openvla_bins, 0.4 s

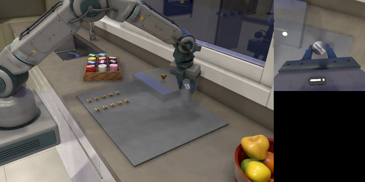R 206 -13 1000, 20 73 65, 77 30 -57, 45. Base. Camera 563, 0 -89 -46

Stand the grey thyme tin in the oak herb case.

126 115 124 128 128 128 82 128 128 128
